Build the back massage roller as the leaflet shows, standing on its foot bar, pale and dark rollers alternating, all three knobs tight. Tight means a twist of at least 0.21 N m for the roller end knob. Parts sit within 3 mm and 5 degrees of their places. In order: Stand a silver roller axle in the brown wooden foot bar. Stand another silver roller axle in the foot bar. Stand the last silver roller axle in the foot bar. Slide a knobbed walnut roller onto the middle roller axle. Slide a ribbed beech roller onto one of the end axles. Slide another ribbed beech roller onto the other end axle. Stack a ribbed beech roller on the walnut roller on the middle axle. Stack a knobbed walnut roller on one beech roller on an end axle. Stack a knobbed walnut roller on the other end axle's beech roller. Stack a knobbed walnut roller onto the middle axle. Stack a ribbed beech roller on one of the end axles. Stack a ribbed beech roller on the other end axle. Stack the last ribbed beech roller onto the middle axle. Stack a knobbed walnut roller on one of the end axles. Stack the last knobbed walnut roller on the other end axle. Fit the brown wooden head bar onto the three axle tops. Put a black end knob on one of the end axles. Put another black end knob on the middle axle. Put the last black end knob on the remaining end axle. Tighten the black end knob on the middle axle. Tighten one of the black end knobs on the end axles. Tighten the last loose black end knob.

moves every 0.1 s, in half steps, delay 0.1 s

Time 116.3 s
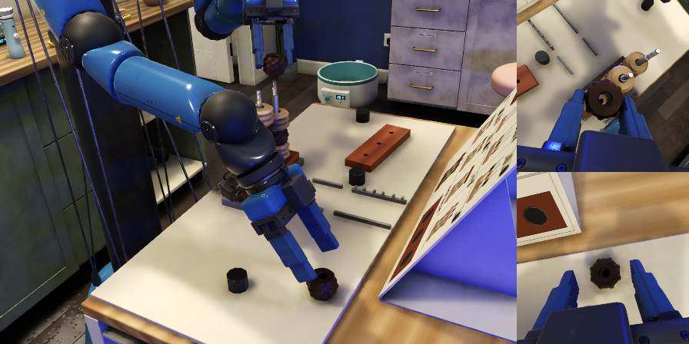C530 R512622399547584471448500414062e427561471 L500582489500583444402490484042e469582577

L500506503
R500498500 L498508504
L497508502
L498508501
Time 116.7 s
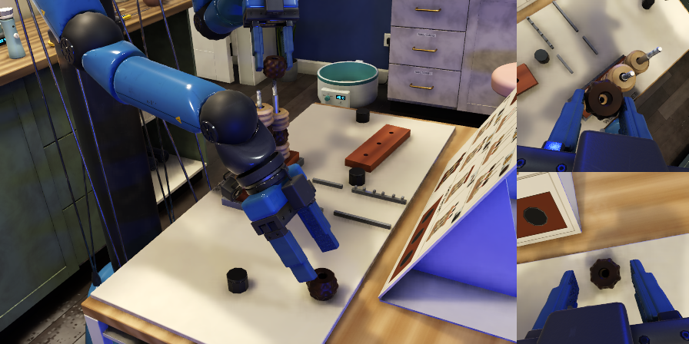C530 R512622399547583471448500414062e427561471 L500584489500583444402490484042e468582578

L498508501
L498508501
L497508500
L500510500
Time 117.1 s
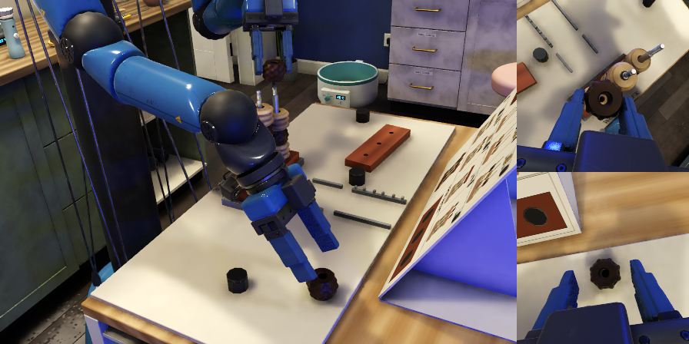C530 R512622399547583471448500414062e427561471 L500585489500583444402490484042e467582579

L500510500
L500510500
L503510500
L503508500
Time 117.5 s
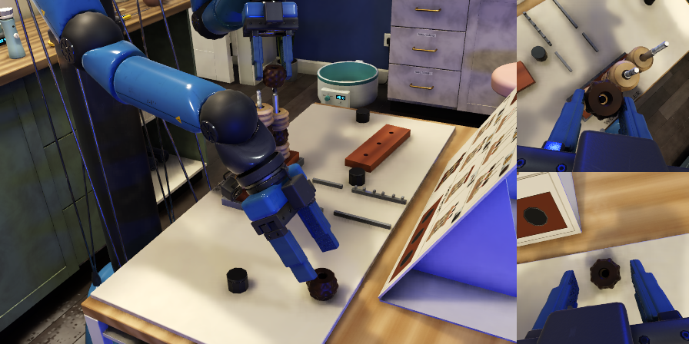C530 R512622399547583471448500414062e427561471 L500588489500583444402490484042e466582580

L501508502
L501510502
L500510503
L500510503
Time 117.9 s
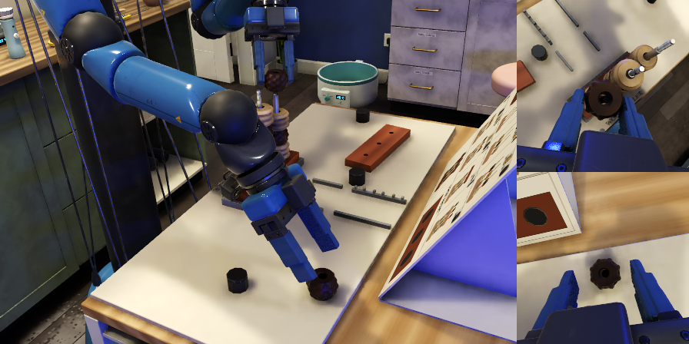C530 R512622399547583471448500414062e427561471 L500590489500583444402490484042e466582582

L501508502
L503508500
L503508500
L500508500
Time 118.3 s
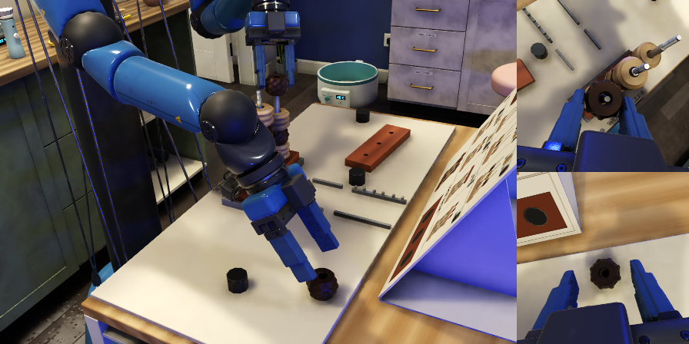C530 R512622399547583471448500414062e427561471 L501592490500583444402490484042e465582583

L498508501
hold
hold
L500500500
hold
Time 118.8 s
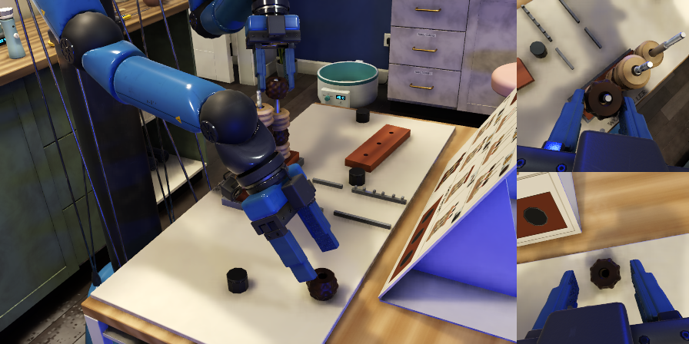C530 R512622399547583471448500414062e427561471 L501594490501583444402490484042e465583584

hold
R500512500 L497502500500500497500
R500526500 L497506500501500494500
R500536500 L494512499503500490500
R502542499 L494516499504500488500
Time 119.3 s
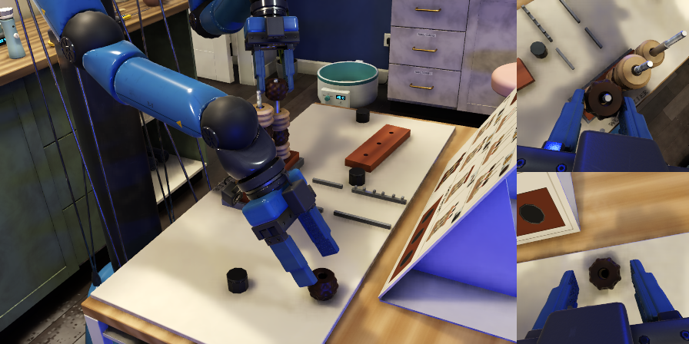C530 R512625399547584471448500414062e428560470 L500594490502583444402492484042e464583584

R500534500 L494522499503500490500
R498518501498500501460 L496526501501500494500
R498508501500500500460 L497522500
R500502503500500500460 L497512500499500498515
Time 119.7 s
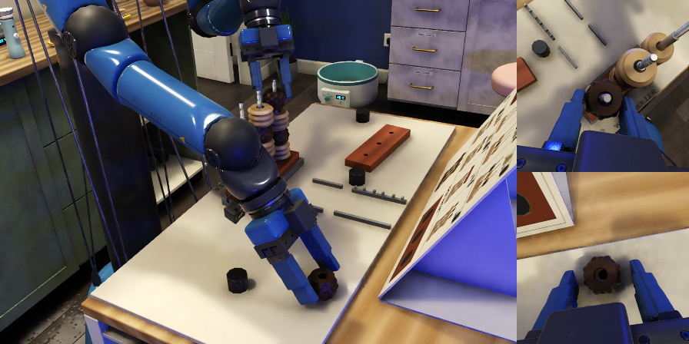C530 R512632399547584471448500415062e430558469 L499599489508584446401499484042e463583587

R498500501500500500460 L500504500500500500510
R498500501500500500490
R500500500500500500490 L500500500
R500500500500500500490
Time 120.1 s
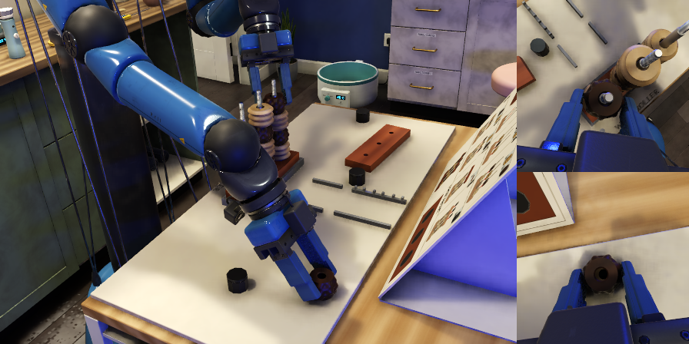C530 R512632399547583471448500414043e430558469 L499601489508584446401499484051e463583587

hold
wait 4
R500498500 L498498501
R500488500 L497492510
R500476503 L498486521
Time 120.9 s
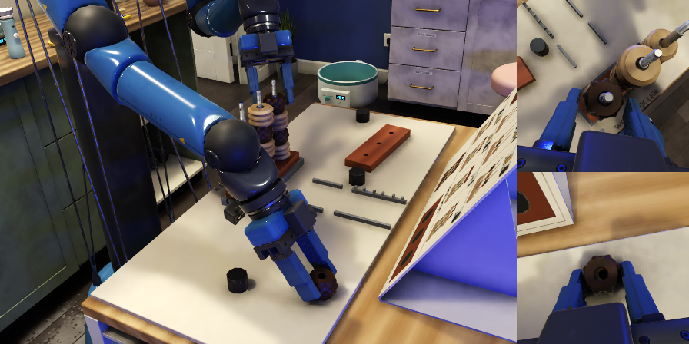C530 R512632399547583471448500414043e430558469 L499601489508584446401499484052e463583587

R495458513500496500500 L498480536502502499500
R493440527501490502500 L502476548502504499522
R486430546503484500500 L515484546503510498500
R482426562502478499500 L534498534508518497500
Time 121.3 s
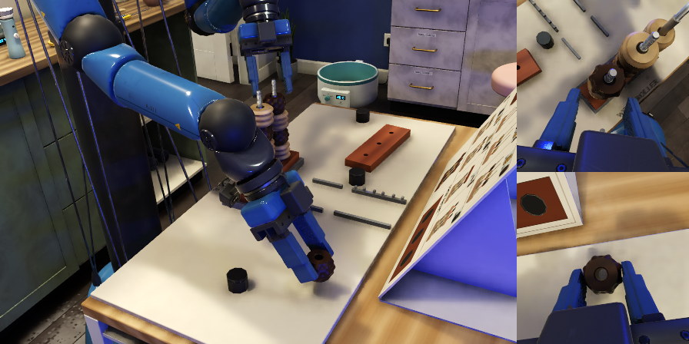C530 R511626401547584472450500413043e426562473 L499598495508584447401500485052e460583591

R481426570502472499500 L556516519509526496500
R482426574502470496500 L571532506509532496500
R482426579503468493500 L578540496509534499500
R481424580503468493500 L581542489507536500500
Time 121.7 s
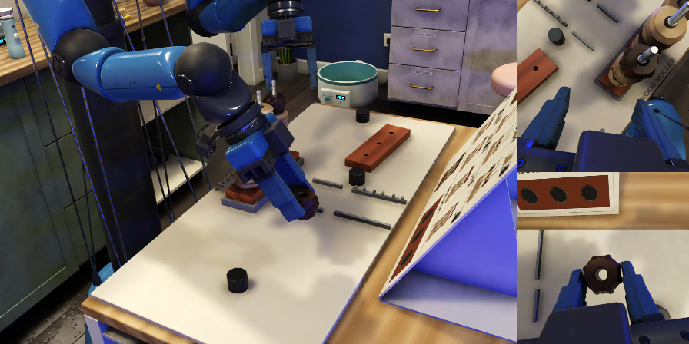C530 R506607417553583483469501405043e418570481 L510600501500587451400503505074e464583586

R478428582500466493500 L584546487504536499500
R473436586500464493500 L585548488501536502500
R463442590500464493500 L585546496500536503500
R456446593498464494500 L583546502498534504500
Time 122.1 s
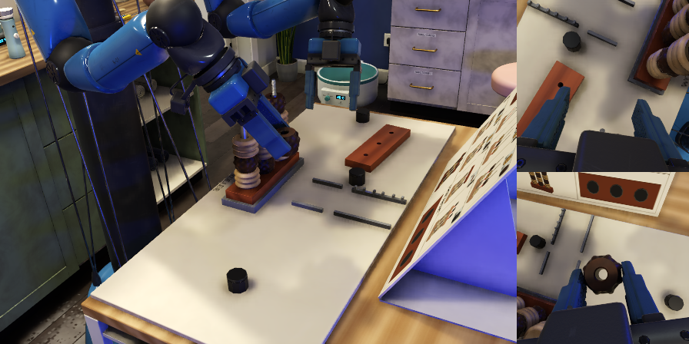C530 R501591435560580497493502400043e412575487 L529611498486588455405501533074e478580574

R448458593499462496500 L576544510495532503500
R444472587499462496500 L566540517492530503500
R448486572499468498500 L549530517494522502500
R459498556500476500500 L531518512497514502500
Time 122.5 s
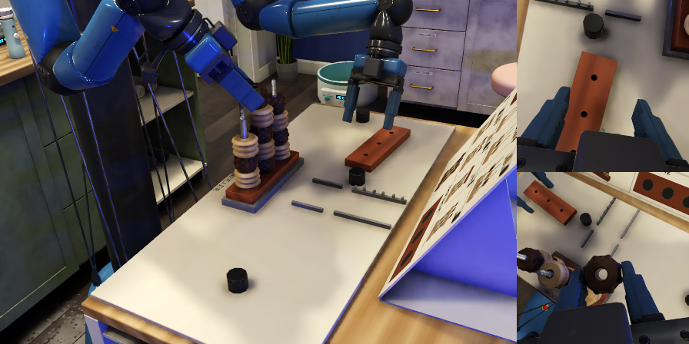C530 R490582455562578513521499402043e405579494 L546621500471586458417500556074e495574567

R476504535500486500500 L513508508498508501500
R490508514500494500500
L500500500
hold
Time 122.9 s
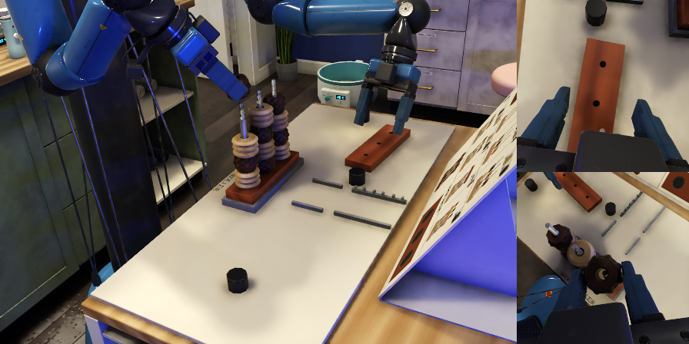C530 R485582464560578519532499405043e401580498 L550623502467585458421500562074e500572566

hold
hold
hold
R500504500
R502508499
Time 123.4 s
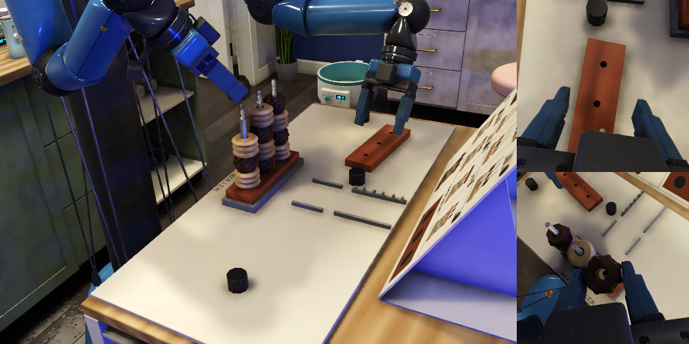C530 R485583464560578519532499405043e401580498 L550623502467585458421500561074e500572566

R503508498
R503508498
R502508499
R501508502
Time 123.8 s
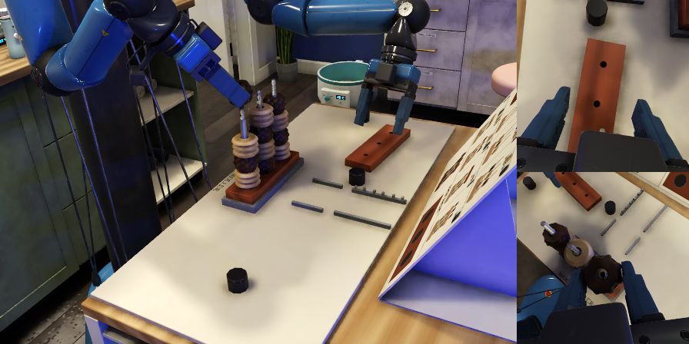C530 R485585463560578519532499405043e400580498 L550623502467585458421500561074e500572566

R500508503
R498508501
R498508501
R498508501
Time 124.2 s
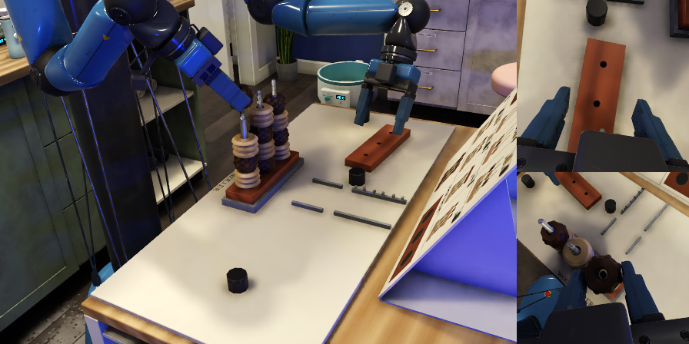C530 R485587463560578519532499405043e400580499 L550623502467585458421500561074e500572566

R497508500
R497508500
R497508500
R496508501
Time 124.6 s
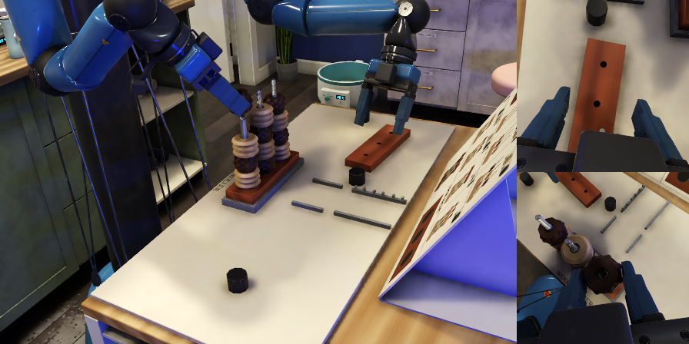C530 R485589463560578519532499405043e399581500 L550623502467585458421500561074e500572566

R494508499
R497510500
R500510500
R500508500
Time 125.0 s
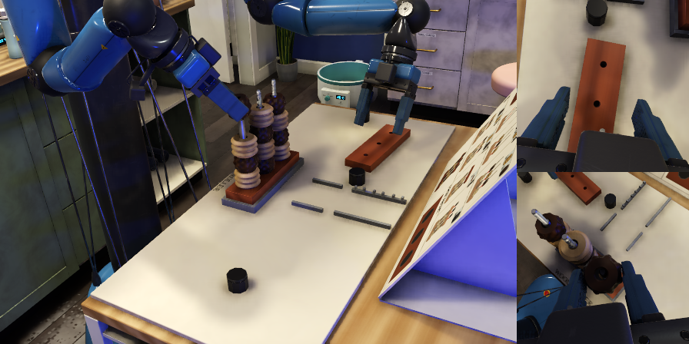C530 R484591463560578519532499405043e397581501 L550623502467585458421500561074e500572566

R497508500
R497510500
R499508498
R499506498
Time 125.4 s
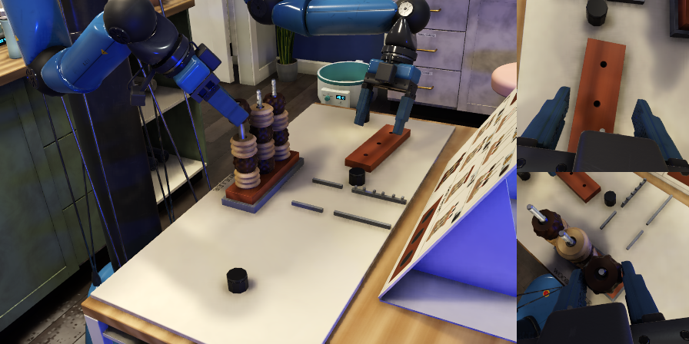C530 R484593463560578519532499405043e397581502 L550623502467585458421500561074e500572566

R500504500
hold
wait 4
R497498500
hold
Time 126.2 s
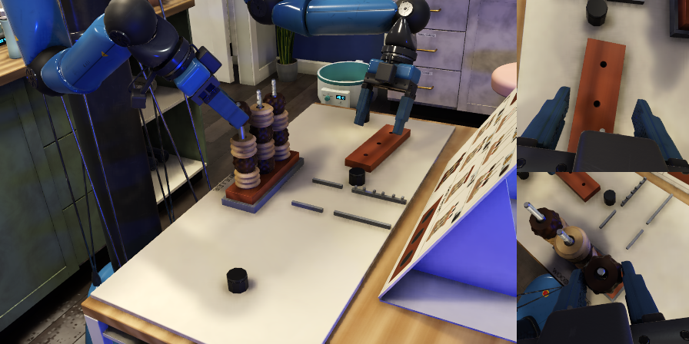C530 R484594463560578519532499405043e396581502 L550623502467585458421500561074e500572566

hold
hold
R501502502 L500508497
R502506503499500506500 L502520496
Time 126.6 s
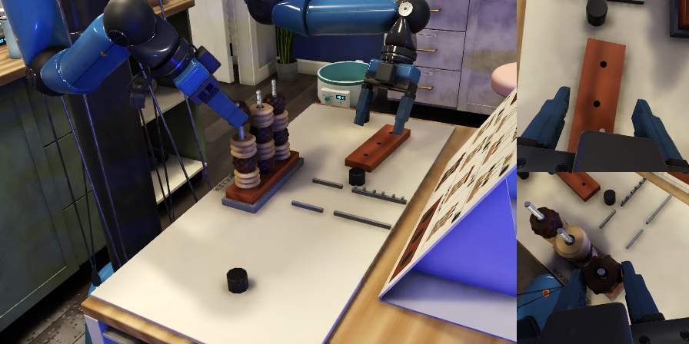C530 R484594463560578519532499405043e396581502 L550623502467585458421500561074e500572566

R505512504497500510500 L502532496
R507516503496500512500 L502538496
R507522503497500510500 L502532499
R504526502499500506500 L501520502499498498460
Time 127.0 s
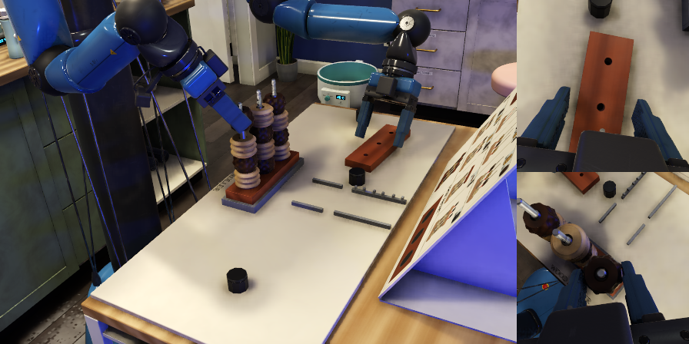C530 R485597464554582518532499405043e398581501 L551631501467585458421500561074e501571565

R501520502500500503500 L500508500499498498460
R501512502498500501514 L498502501500500500460
R498504501500500500509
hold
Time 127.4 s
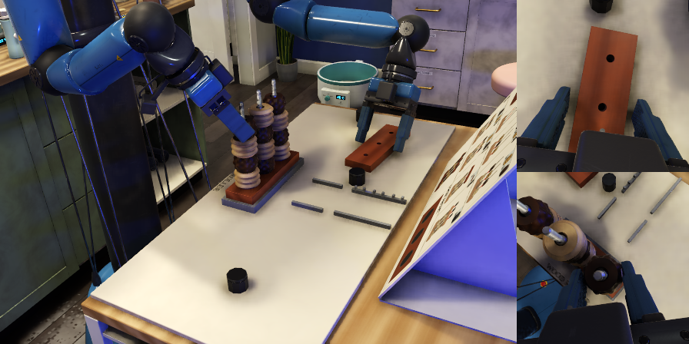C530 R486601464552583517532499405044e398581502 L551633501468585458421500561067e501571565

R500500500 L500500500500500500460
L500500500500500500490
L500500500500500500490
L500500500500500500490
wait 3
R499498498 L500498500
R492494496 L500490500
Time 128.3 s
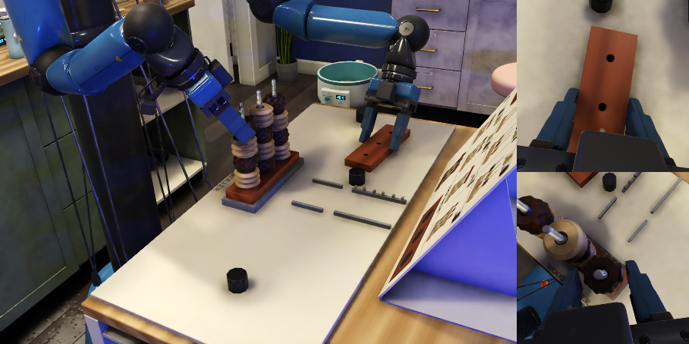C530 R486601464552583518532500405052e398581502 L551633501468585458421500561055e501571565

R481488494 L500480500
R469482490 L500468500
R458478483500502500500 L500460500
R461486469500506503500 L501464502
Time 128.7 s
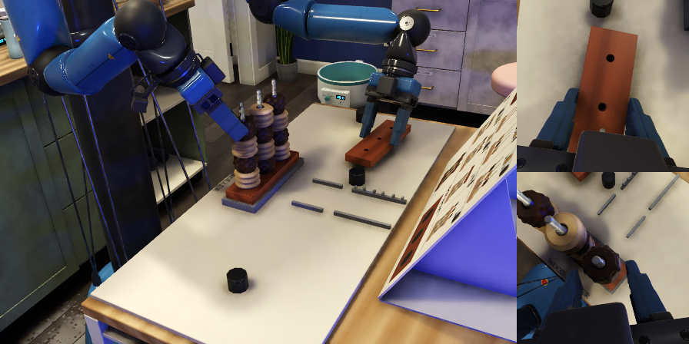C530 R482599462552583518532500405052e397581502 L551629501468585458421500561055e501571566

R468500454501512504500 L503474500
R478522437501520504500 L502486499
R485540424499526506500
R493542421498528504500
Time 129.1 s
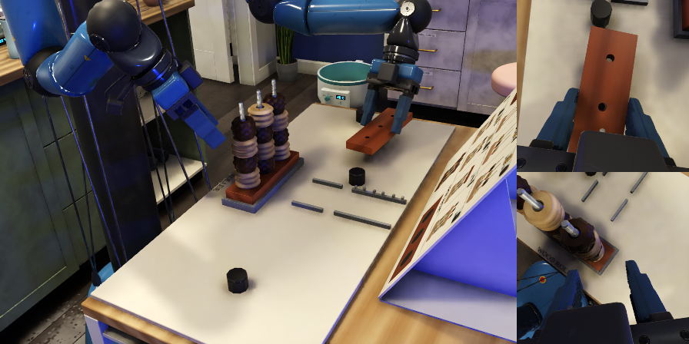C530 R474599453552584513523501403052e396581500 L551623501468585458421500561055e501571566

R498536428498526501500
R498530445498520501500
R496522463498512501500
R498512484498506501500
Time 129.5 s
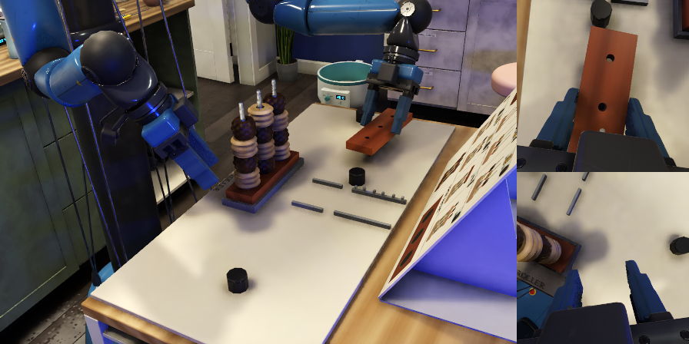C530 R473607438552585504506501400052e397580497 L551623501468585458421500561055e501571566

hold
hold
hold
L490490493501500502500
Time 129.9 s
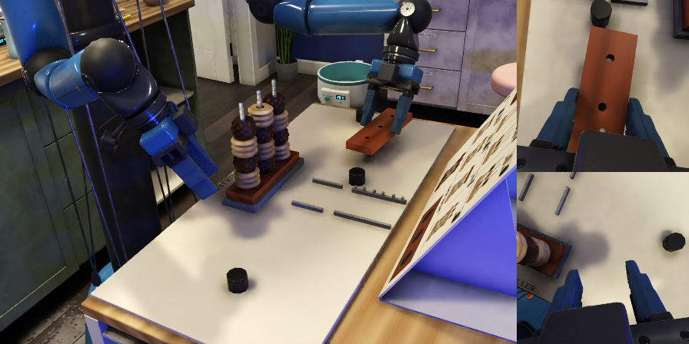C530 R473609435551586501502500400052e397580496 L551623501468585458421500561055e501571566

L476476483
L459458470501502504500
L445440461
L439430452498500501500
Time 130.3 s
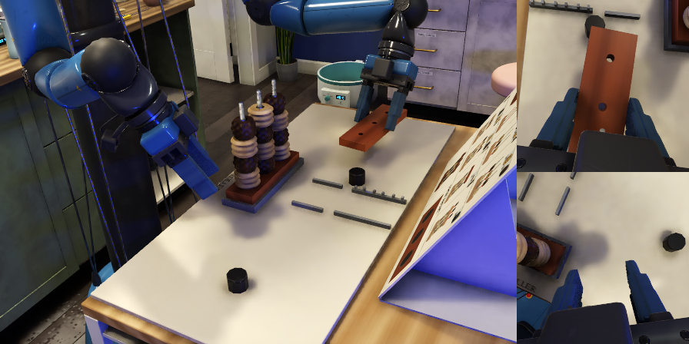C530 R473609435551586501502500400052e397580496 L546618497466584458421498561055e499572565

L437426449497498500500
L438424454496496498500
L437424459495496496500
L435426460492494496500
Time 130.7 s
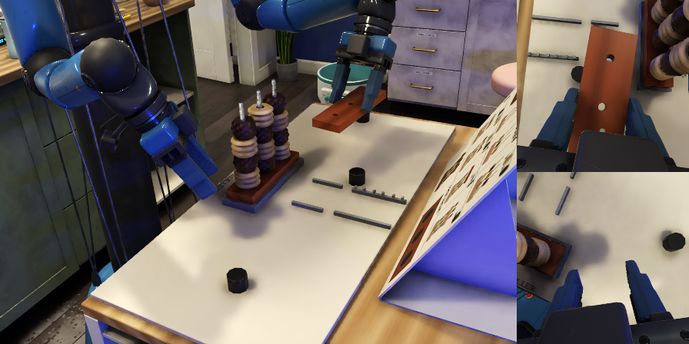C530 R473609435551586501502500400052e397580496 L532602487468584457420500560055e492574562

L432428460490494497500
L426434465492494499500
L418442470493492500500
L409456476495492503500
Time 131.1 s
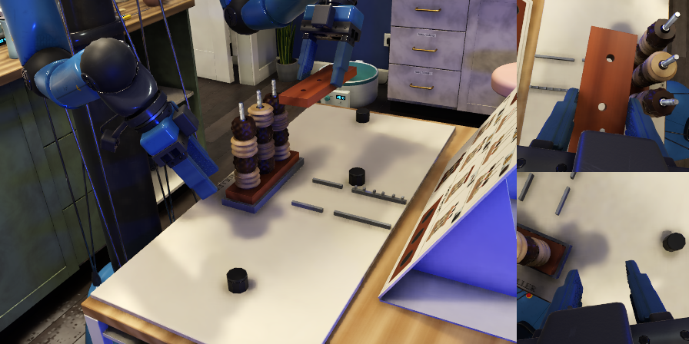C530 R473609435551586501502500400052e397580496 L517586479473583451417506556055e486575561

L407472483497494507500
L418492492500498510500
L438508500503500510500
R500500500 L467514502
